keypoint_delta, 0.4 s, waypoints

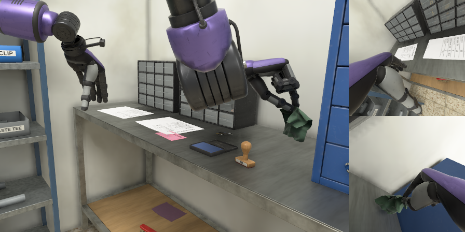R 427 165 956, 60 76 -25, 80 -57 19, 0, tips 27 72 216, 29 96 218, 12 79 110, -17 75 98, -39 74 89. L -348 198 1161, 0 100 0, -11 0 -99, 168, tips 26 19 216, 37 -182 218, 7 -183 219, -22 -184 213, -49 -181 180. Camera 1207, 0 22 98, 100 -1 0

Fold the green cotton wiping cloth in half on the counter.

R527503499502496489508491493t501515495i502485494m500500500r500500500l501499500 L500500500500500500500500500
